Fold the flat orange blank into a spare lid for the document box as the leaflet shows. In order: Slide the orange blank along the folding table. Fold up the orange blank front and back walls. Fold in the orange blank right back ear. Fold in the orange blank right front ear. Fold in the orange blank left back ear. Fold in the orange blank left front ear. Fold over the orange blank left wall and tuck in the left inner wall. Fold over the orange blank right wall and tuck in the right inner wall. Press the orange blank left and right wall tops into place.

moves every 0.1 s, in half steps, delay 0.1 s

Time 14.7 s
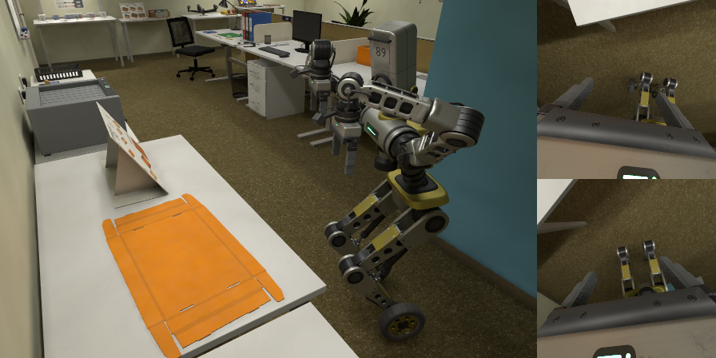C530 R542608553500600500487500599110e546586617 L552617479500600500487500599110e618582460

hold
R500496500 L500496500
R500486500e500486500 L500486500e500486500
R500474500e499472502 L500474500e500472500
R500462500e500462500 L500462500e500462500
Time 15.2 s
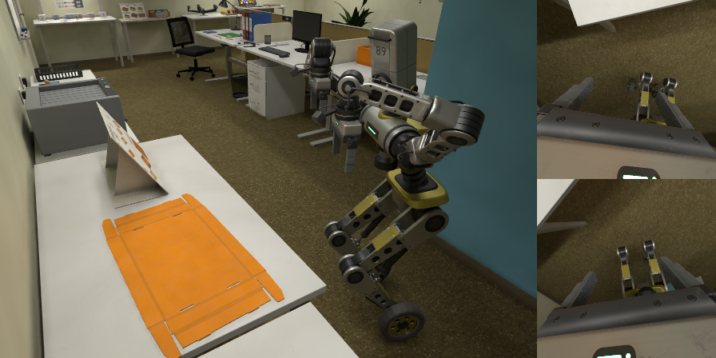C530 R542606553500600500487500599110e546585617 L551614479500600500487500599110e618581461

R500454500e503458499 L500454500e499458502
R500450500e503456497 L500450500e499456504
R500454500e501458498 L500454500e499458502
R500460500e500460500 L500460500e500458500
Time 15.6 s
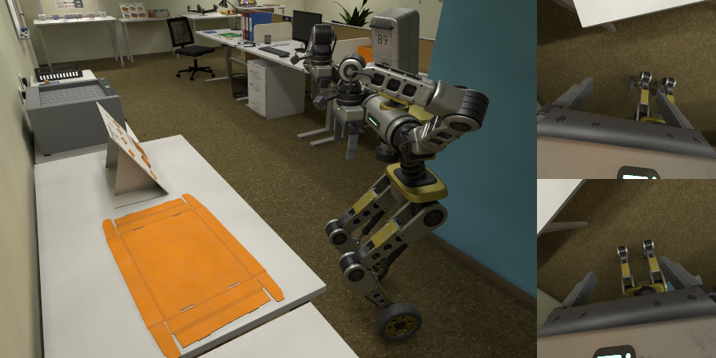C530 R542596553500600500487500599110e547576617 L552604479500600500487500599110e618572461

R500460500e500460500 L500462500e500460500
R500460500e500460500 L500460500e500460500
R500460500e500458500 L500458500e500460500
R500460500e500460500 L500460500e500460500
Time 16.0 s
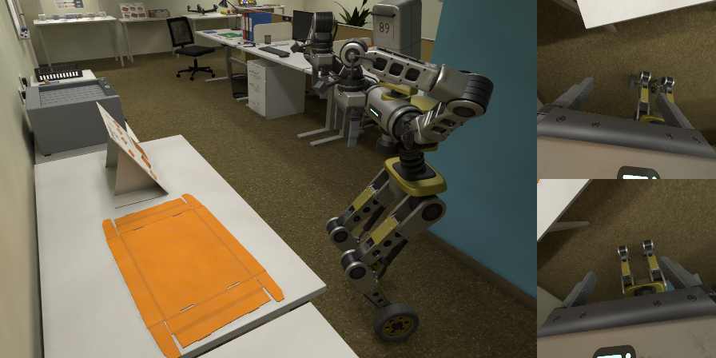C530 R542587553500600500487500599110e547567617 L552595479500600500487500599110e618563461

R500462500e500460500 L500462500e500462500
R500464500e499462502 L500464500e501462498
R500462500e499460502 L500462500e500460500
R500460500e500460500 L500460500e500460500
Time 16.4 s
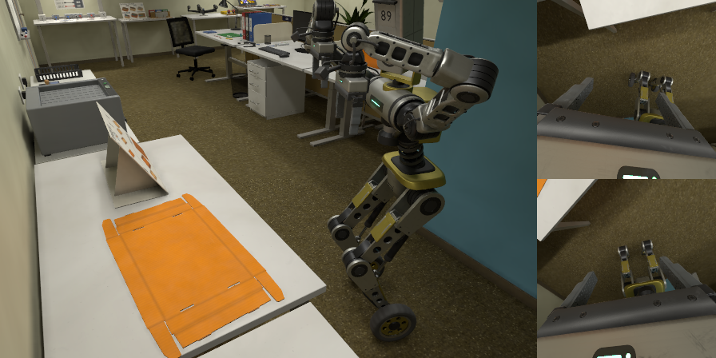C530 R542578553500600500487500599110e547558617 L552587479500600500487500599110e618554461

R500462500e500462500 L500462500e500460500
R500470500e497466503 L500470500e501464496
R500482500e494476504 L500484500e500476496
hold
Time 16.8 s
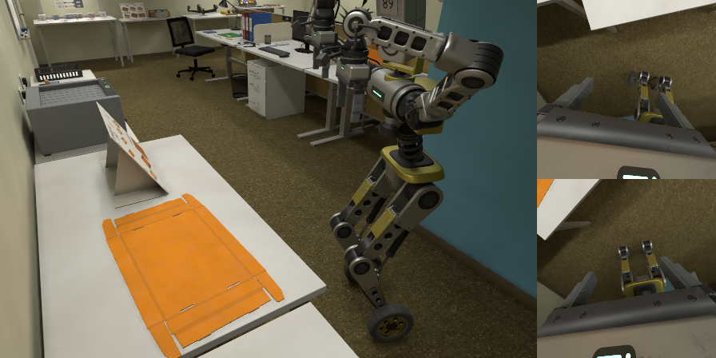C530 R543572553500600500487500599110e546550617 L552580479500600500487500599110e618546461

L500500500
hold
hold
hold
B501500503
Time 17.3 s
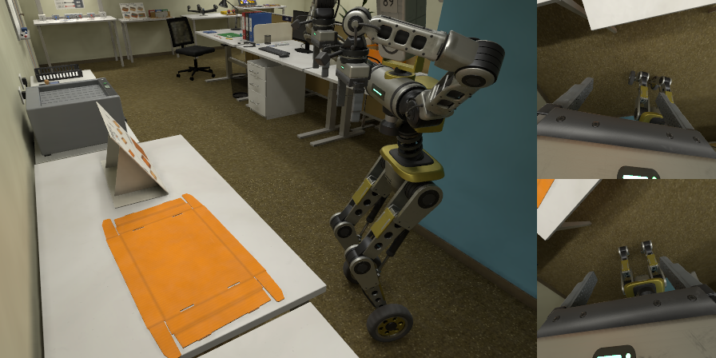C530 R542571553500600500488500599110e546549617 L552579479500600500487500599110e618545460

B506500513
B513500527
L499500497 B520501542
R497502497 B526501554
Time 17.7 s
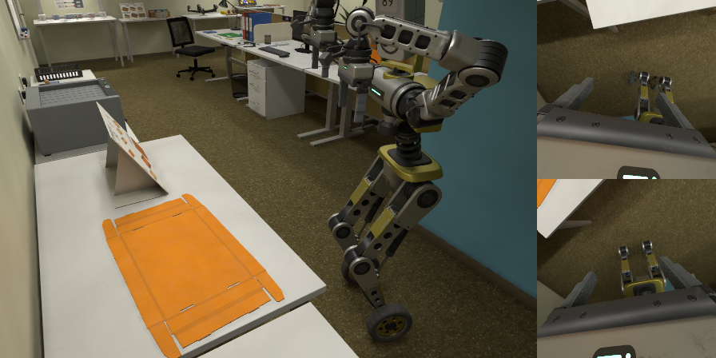C530 R541571550500600500483500599110e542549614 L553579476500600500483500599110e620545460

B530502563
R501500498 L501500498 B533502569
B534502571
B533502569
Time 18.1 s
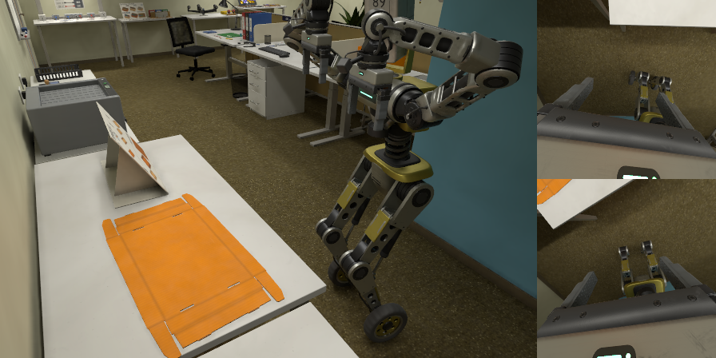C530 R534571532500600500466500594110e524549595 L560579461500600500466500594110e630545458

B530502564
B526502556
B521501545
L499500502 B514500531
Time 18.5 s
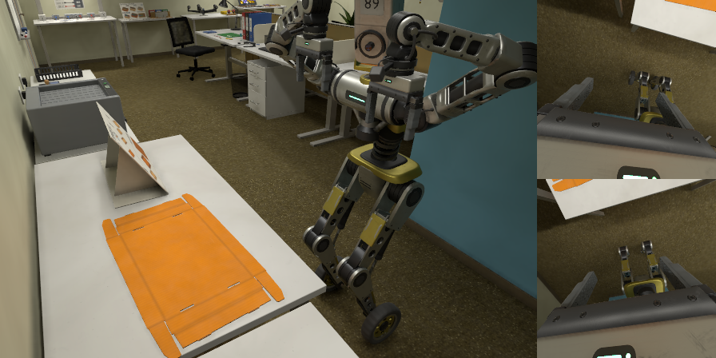C530 R532571512500600500448500585110e509549572 L571579447500600500448500585110e639545458

B507500516
R499500504 B506500503
B514500497
L496500499 B527500495
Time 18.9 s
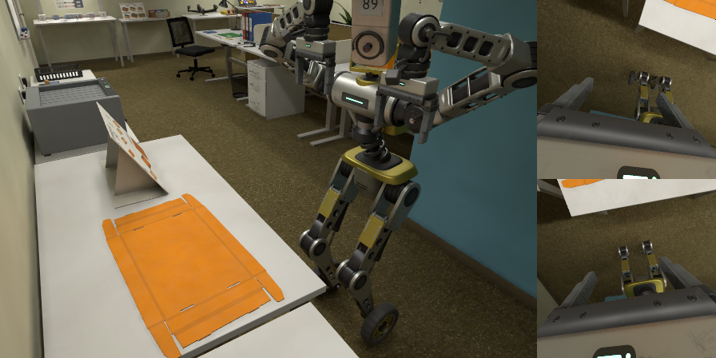C530 R531571505500600500443500582110e504549564 L574579444500600500443500582110e641545458

R495502496 B540500494
B551500492
B558499491
B561499491
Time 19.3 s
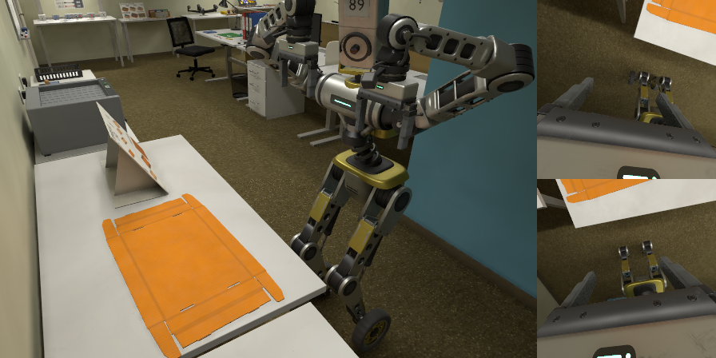C530 R520571499500600500444500583110e491549557 L561579437500600500444500583110e626545448

B561500491
B557500491
B550500492
B541499494
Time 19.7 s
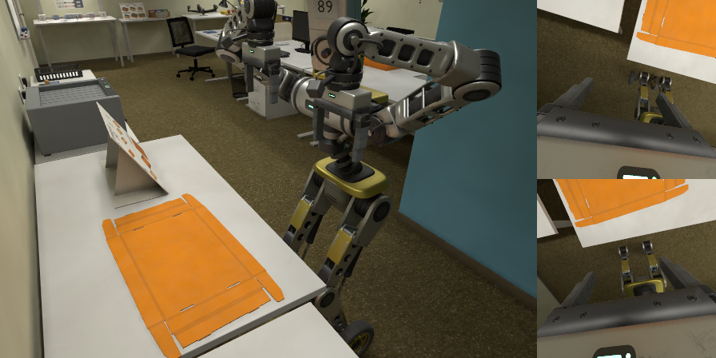C530 R493571485500600500447500585110e469549545 L532579421500600500447500585110e601545433

B529500496
B515500498
hold
hold
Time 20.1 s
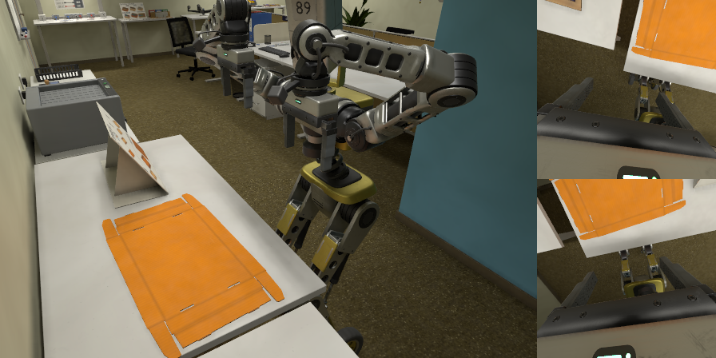C530 R480571479500600500448500585110e458549539 L519580414500600500448500585110e588545425

hold
hold
hold
hold
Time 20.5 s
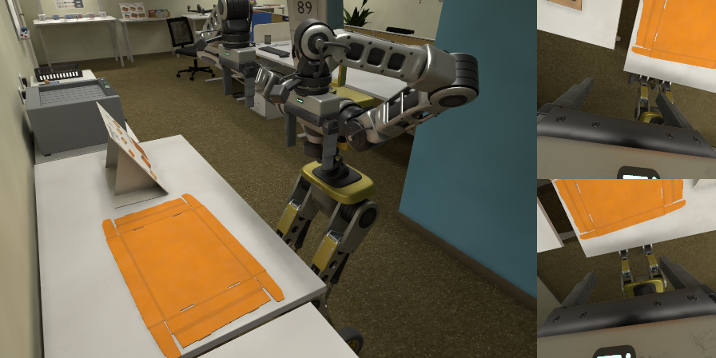C530 R481571479500600500448500585110e458549539 L520579415500600500448500585110e588545425

hold
hold
L499502497500502500500
L500506496501504503500
L499510493500506504500
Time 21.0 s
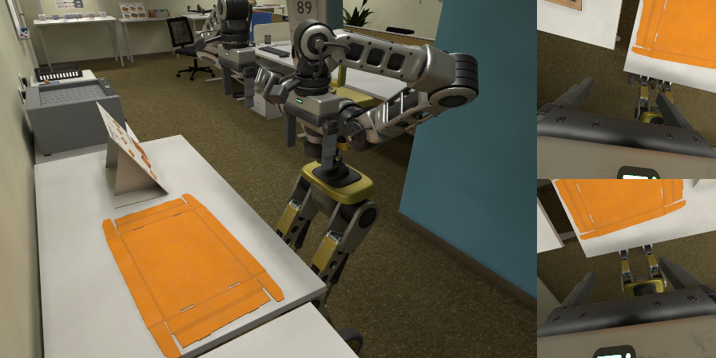C530 R481571479500600500448500585110e458549539 L520579414500600500449500586110e588545425

L497512490501508507500e509506499
L496516488501512507500e511506500
L495520485501514509500e513512494
L492524482502518512500e514518491
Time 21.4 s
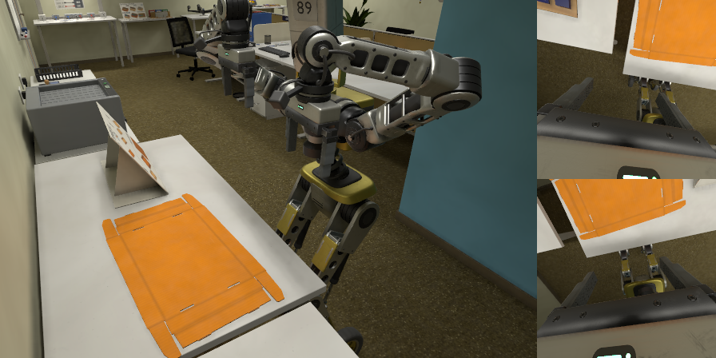C530 R481571479500600500448500585110e458549539 L519582412496600501454497589110e590547425

L492528482501520513500e516520491
L490532481500522515500e518524492
L489536478500526517500e521528491
L487540478499528519500e522530489
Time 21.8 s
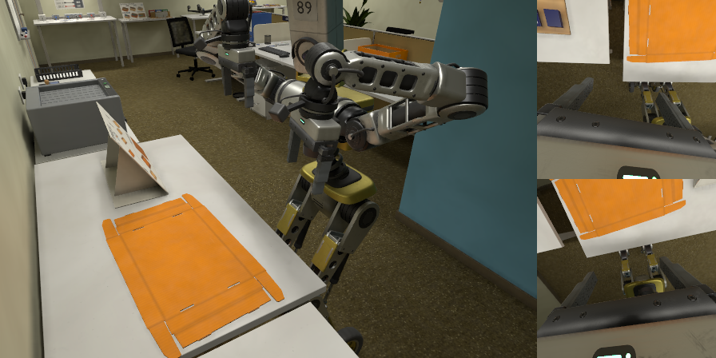C530 R481571479500600500448500585110e458549539 L517588408486599503468492595110e593551423

L485544479496532522500e522532489
L481548482495534524500e520536489
L478550485493536523500e519540486
L475552488490538526500e517544485
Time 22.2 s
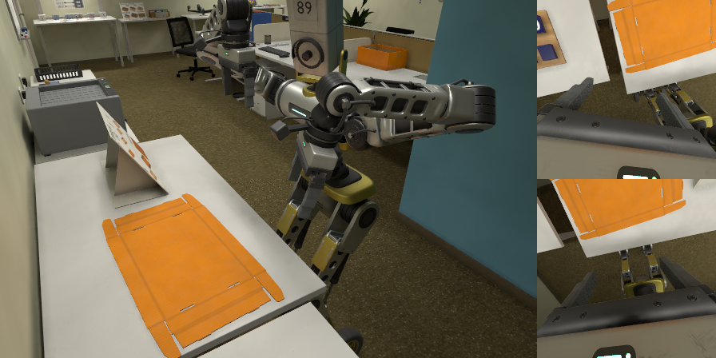C530 R481571479500600500448500585110e458549539 L514598404472596506493491599110e598558420

L471554493489542528500e516546487
L465556495485544531500e514552486
L458556496480544533500e512556486
L451556498472544538500e510562487
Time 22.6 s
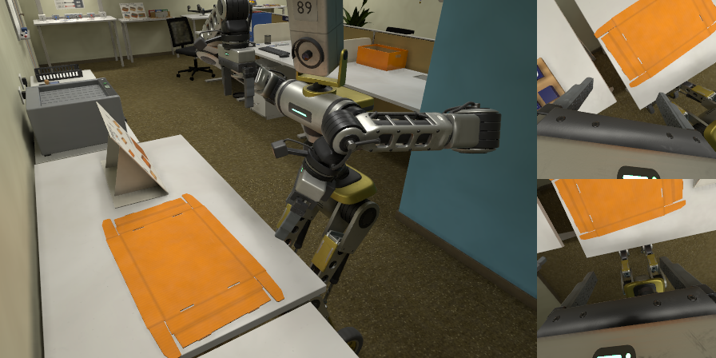C530 R481571479500600500448500585110e458549539 L508610402455589510525502597110e601569417

L441554498463544543500e505564487
L430546498454542546500e497564486
L424532502446540548500e491564486
L419514513441538550500e488562487
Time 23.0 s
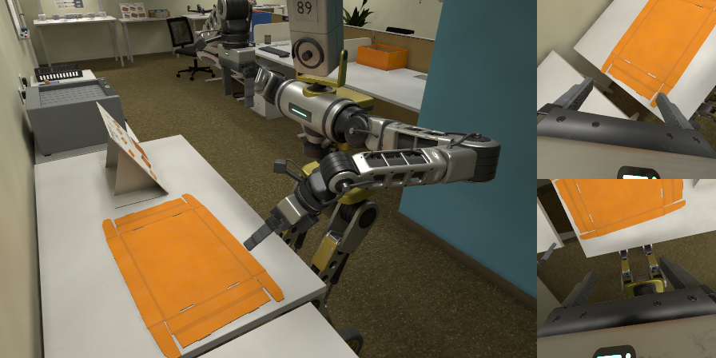C530 R481571479500600500448500585110e458549539 L495622401432573507549538578110e602583414

L417496525436536552500e484560487
Re499498502 L422476533437532555500e480550490
L434454536442524552500e478536491
L448440533450518549500e481524493
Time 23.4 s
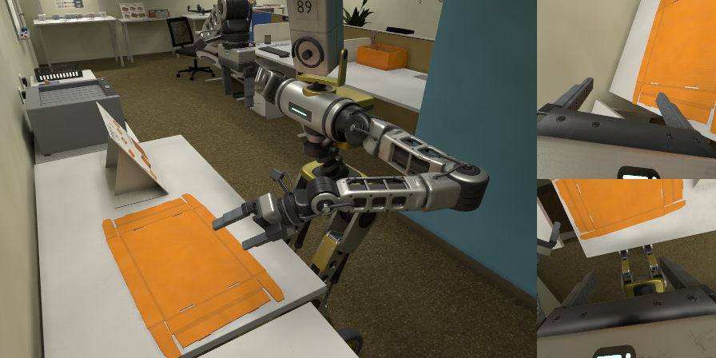C530 R481571479500600500448500585110e458549539 L479623405412548501544579542110e599596411

L462434535458516546500e485514494
L473432541461518543500e485508494
L480434555462522541500
L488440568463528539500
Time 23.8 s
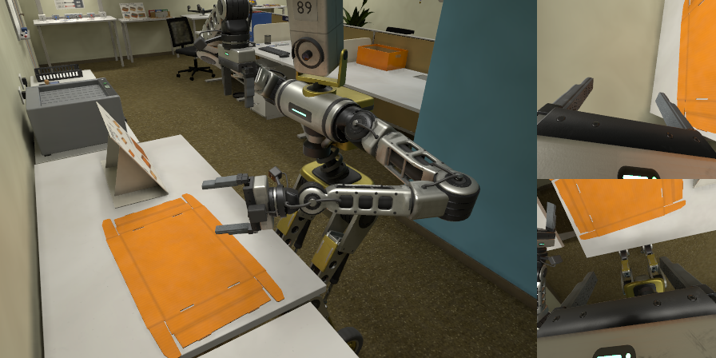C530 R481571479500600500448500585110e458549539 L468608414401511505511599500110e595600410

L496450580464532535500
L506456593462536535500e481506494
L515472603462542530500e481510494
L523488608462544526500
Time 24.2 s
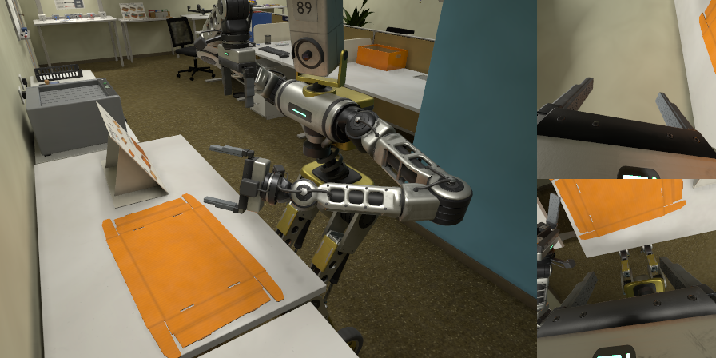C530 R481571479500600500448500585110e458549539 L467596431405488529480594473110e591602409

L531502610461546521500
L539518606458548518500
L547536598456548513500
L551552587456548508500
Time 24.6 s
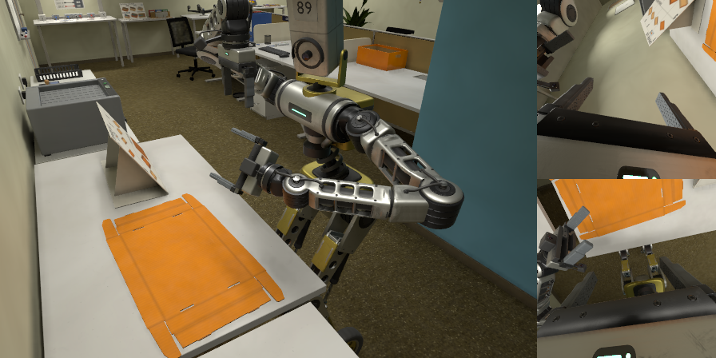C530 R481571479500600500448500585110e458549539 L472595452420486559456581460110e586603407

L554562575454546503500
L555572563452544500500
L555580546451540498500
L553586530450538495500
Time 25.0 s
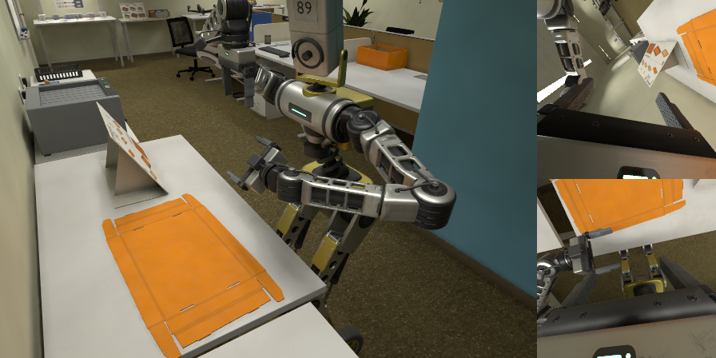C530 R481571479500600500448500585110e458549539 L485609472450511586435561454110e582602406

L550588514449534493500
L546586499447530492500
L541582484447528492500
L535578471448524490500e478486496
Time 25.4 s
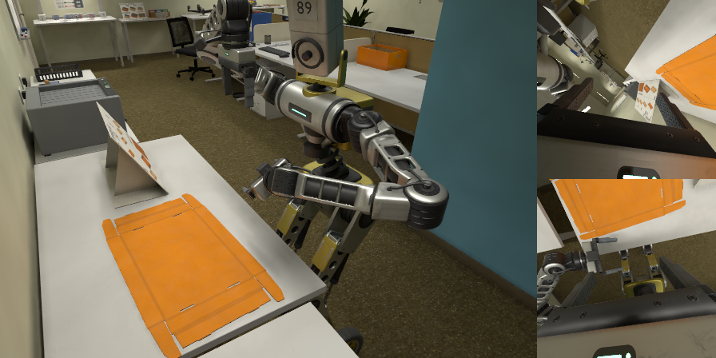C530 R481571479500600500448500585110e458549539 L496628476474546585426546452110e578601405

L531572461450520491500
L526562452452516491500
L521554448454512492500
L515546446454510492500
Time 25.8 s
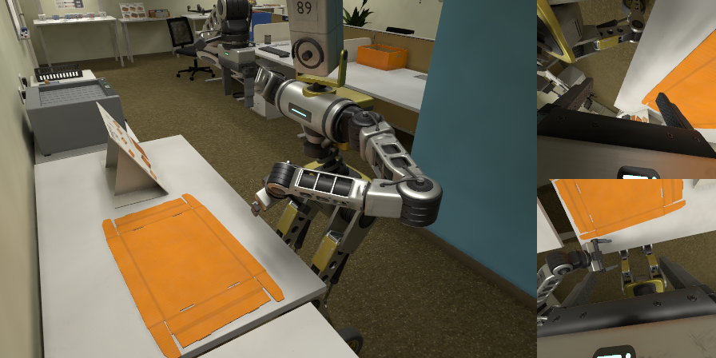C530 R481571479500600500448500585110e458549539 L502642470489573568421535450110e574599404

L512538444455508493500e482484497
L508530443458506496500
L505524444463504496500
L504518448467502497500
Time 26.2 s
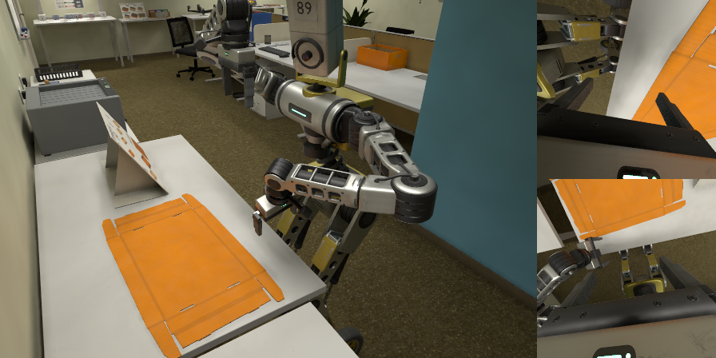C530 R481571479500600500448500585110e458549539 L506653456497593536419519445110e572596404

L502512451470502499500
L502508458473502498500
L500504463477500499500
L497502469480500501500e494490500
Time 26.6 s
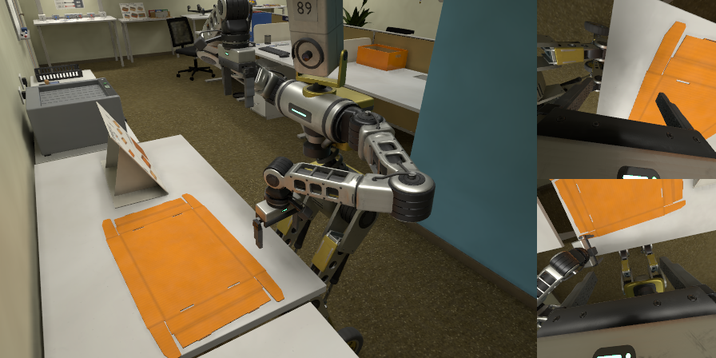C530 R481571479500600500448500585110e458549539 L507656445500599514418508444110e570596404

L500500474483500500500e494488500
L499500480487500499500
L498500488494500500500
L500500494
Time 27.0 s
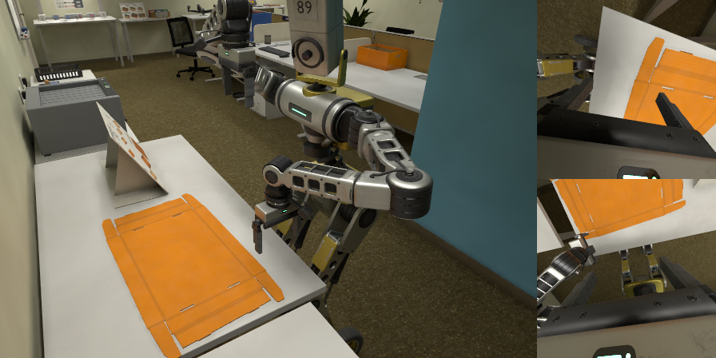C530 R481571479500600500448500585110e458549539 L506656440500600502418501443110e569594404

L501500498498500499500
hold
hold
hold
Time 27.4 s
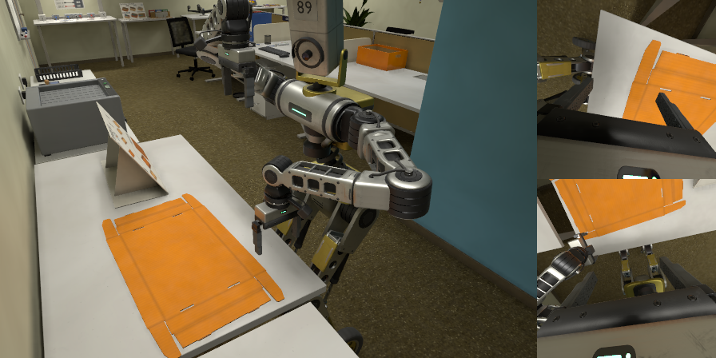C530 R481571479500600500448500585110e458549539 L506656439500600500418500443110e569594404

R478528502500512500460e489498522 L487502501500500500460
R452560507500526500460e480494546 L469504503500500500460
R431582511500536500460e474496554 L457506504500500500460
R425590511500540500460e466514547 L453506505500500500460
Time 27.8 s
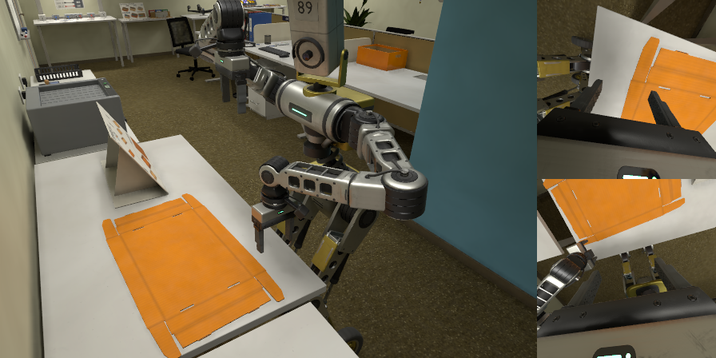C530 R476577480500600500456500590077e456548544 L503656439500600500418500443070e565594404

R423596510500542500460e460532536 L451508504500500500460
R421598509500544500460e462540530 L451508504500500500465
R422596512500544500500 L452506502
R422596512500542500500 L452506502
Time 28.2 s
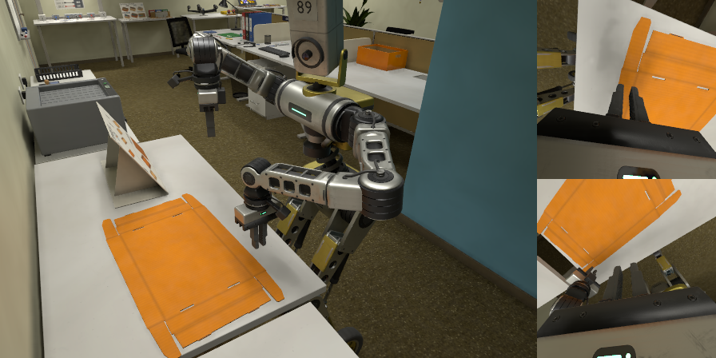C530 R459598482500600500487500599000e448554552 L492658440501600500418501443000e555595404

R423596510500542500500 L451506504
R421596509499544502500 L451508504
R423596510499544502500 L451508504
R422596512500542500500 L451508504
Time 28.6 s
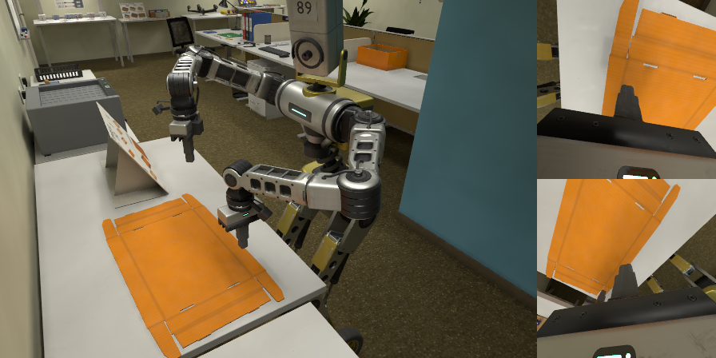C530 R442619484500600500520500598000e441564556 L482659440501600500418501443000e545596407

R422596512500542500500 L453508505
R423596510499542502500 L454512503
R423596510499542502500 L455518504
R423598510499542502500 L458526503
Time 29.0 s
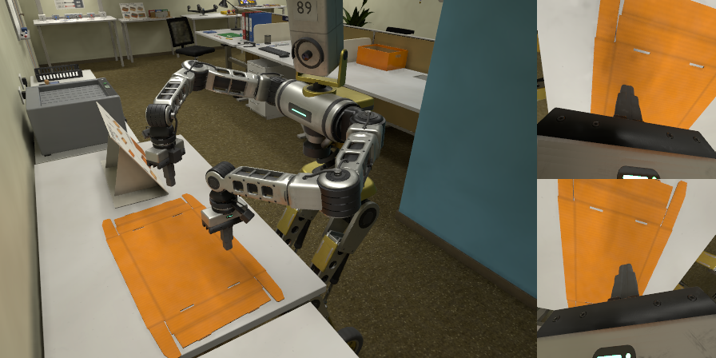C530 R425641486500600501550499587000e437576556 L471662441501600500418501443000e535598410

R430604508499542502500 L464534503
R443604507499542502500 L473538502
R464588503498534499500 L487534501
R483564500499524502500 L496526500499500502500
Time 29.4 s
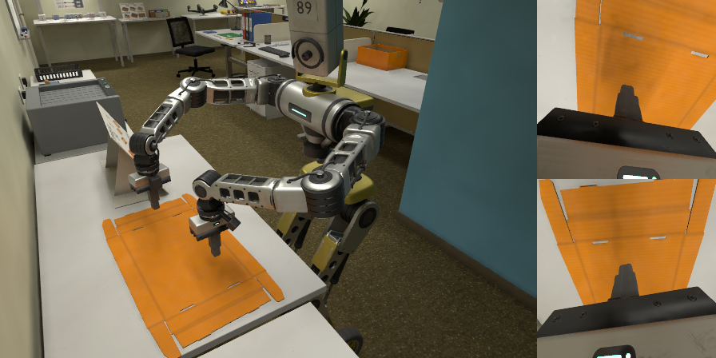C530 R410663489500600501575499566000e437589552 L464668442501600500418501443000e529601414

R494534498499512502500 L498514499
hold
hold
hold
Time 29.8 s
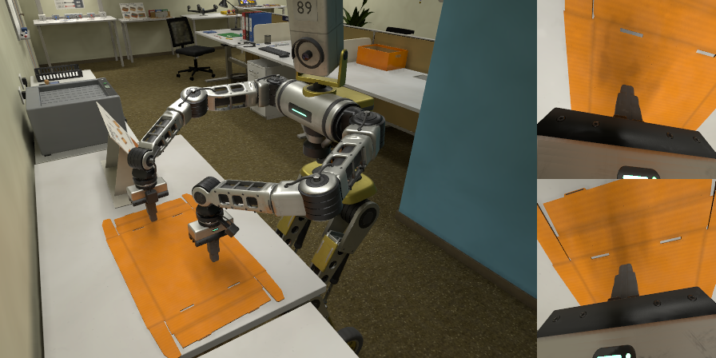C530 R407672489500600500582500557000e437595550 L463672442500600500418500443000e528603415

hold
R501522503 L501522503
R503544503 L502542505
R503548503 L503546503e496512505
R503534503 L503534503e499510504
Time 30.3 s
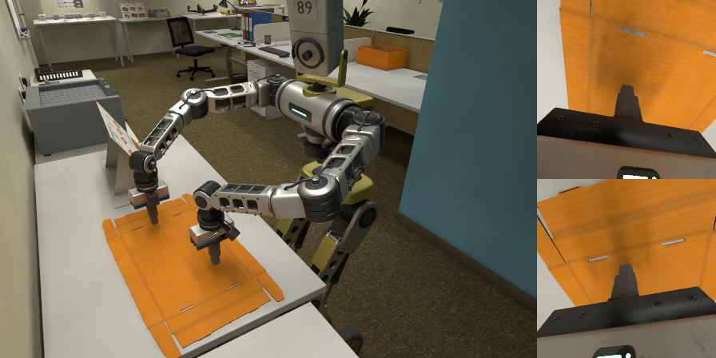C530 R408677489500600500582500557000e437597550 L463677442500600500418500443000e528605415

R517518511 L515518510e508506497
R537514526500502500500 L532512522502502501500
R563514542501504498500 L555512535501504498500
R582514554e485476563 L572512546501504498500
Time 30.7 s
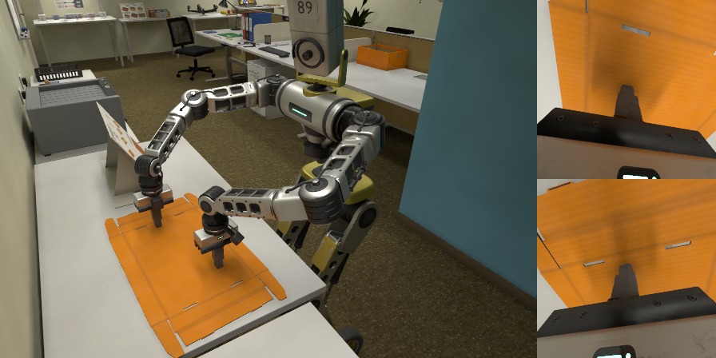C530 R411680491499600499582502557000e436597553 L466680444499600500418499443000e529606415

R588514559501504496500e488472558 L579512551501504498500
R590514560 L581512552501504496500
R592514561503504497500 L581512552501506496500
R588514559503504497500 L578512548
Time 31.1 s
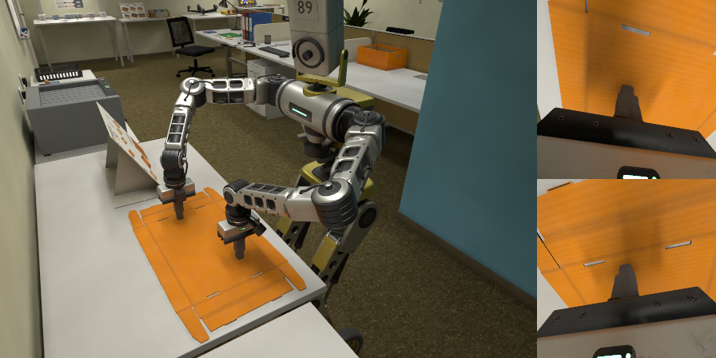C530 R427680503498600499584502554000e434591566 L481680454499600499416498445000e536606411

R571514548502504494500 L562512540503504497500
R549510533 L543508528
R527490517 L524488516
R509468506 L512466509
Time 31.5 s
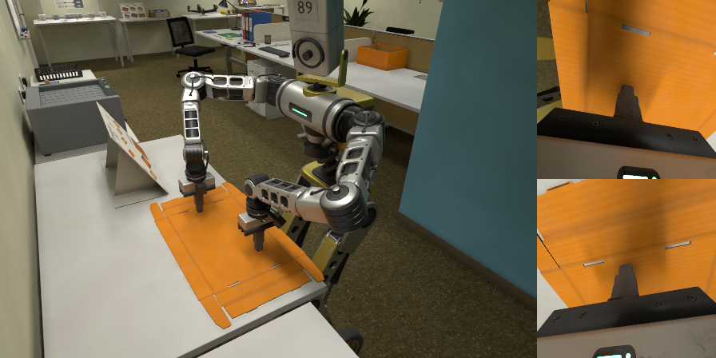C530 R441680512499600499585501552000e434589574 L493680462499600500415499448000e540607410

R478460480501498498500 L510460523499500502500
R457472457503494499540 L519472549499500504540
R445478433503492499540 L519478570496500505540
R445480418503490497540 L517480582496500505540
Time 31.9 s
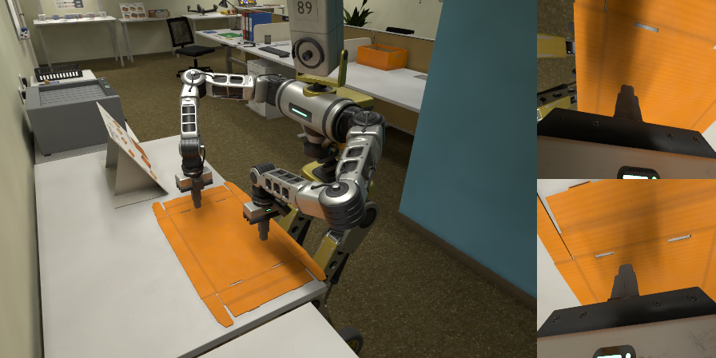C530 R437673508500600501584499554012e434586572 L497673468498600500415498448009e538606410

R461482405503488497540 L507484589495500507521e418508549
R482488396503488497540 L496490591497500507500
R506496395503488499530 L485494591497500507500
R523500399503490499500 L477498585496500505500
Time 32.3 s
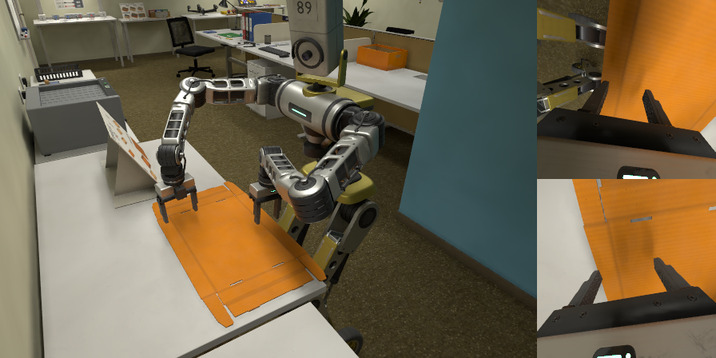C530 R429670488503600504580495560092e436589553 L498670487493600496415492448060e521608420

R528502421501492498500 L478502566496500505500
R522502446500494500500 L482502545
R510502474 L490502524
R504502491
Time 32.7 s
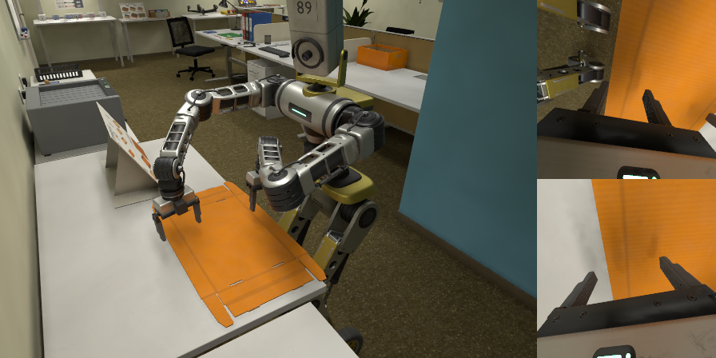C530 R434670471504600505575493565110e444594536 L494670502490599493415488448060e508611434

hold
hold
hold
hold
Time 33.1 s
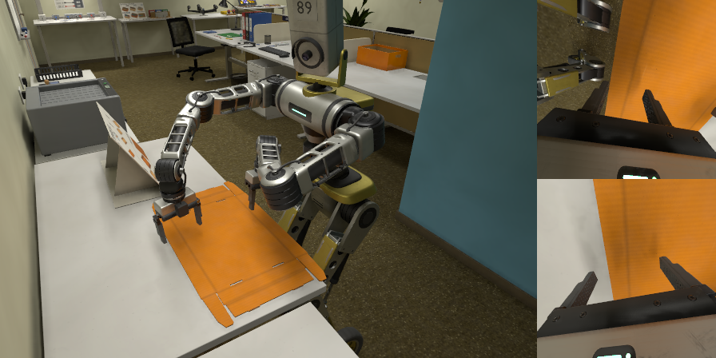C530 R435670469504600505575494566110e444594535 L493670503490599494415488448060e508611435

R503526503500498500500 L503526503
R506552507e503520497 L504552506
R506556507 L502556505
R505540504 L496544499499500502500
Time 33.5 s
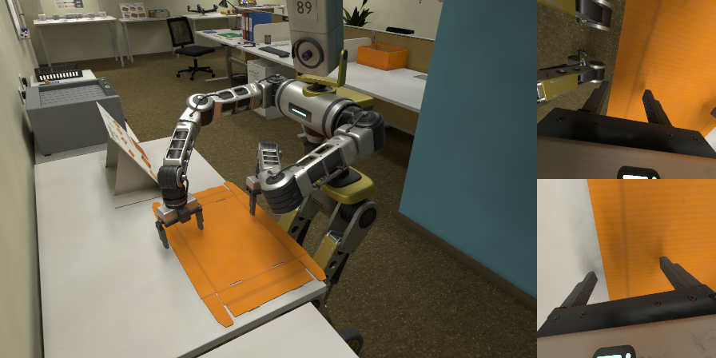C530 R435677470504600505575494566110e445596534 L494677504490599494415488448060e508614436

R514522508 L488524493
R523514513 L483508489499500502500
R523512513 L485504490499500502500
hold
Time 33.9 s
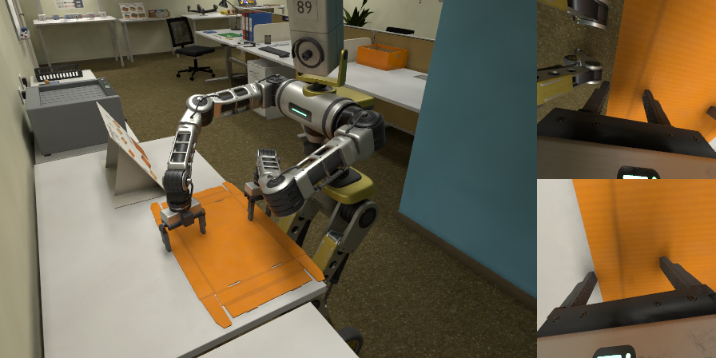C530 R437680471501600503575497566110e444597536 L492681503489599493415487448060e509616436

hold
hold
R517496511497498481500 L490502492
R519482512487498469500 L485500490499500504500
R518478509479496466500 L481500488
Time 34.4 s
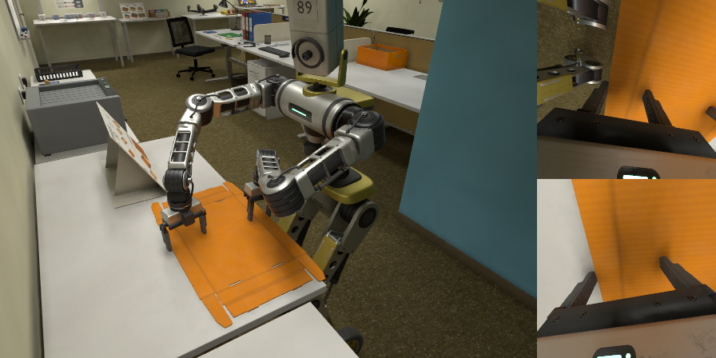C530 R437680472504600501576496565110e443597538 L492681503489599494415488449061e509616436

R519484507478496470500 L481500488
R521494506477502471500
R525502503477508471500
R530506501484518476500 L482502486
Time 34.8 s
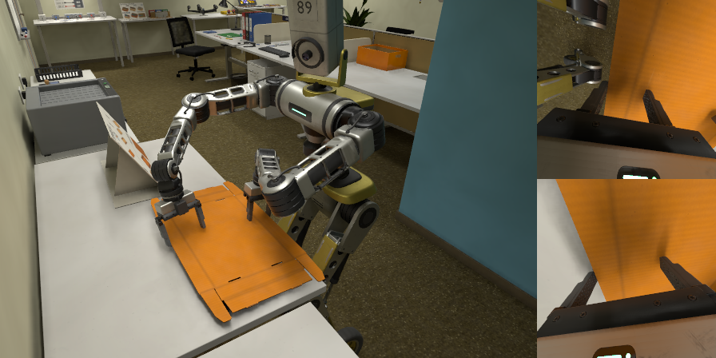C530 R437675472522596481576495565110e438600549 L492681503489599494415487449062e509616436

R533506498491524484500
R532508502497518492500 L480502486496498505500
R530514506498508499500
R527516507499502504500 L478502485
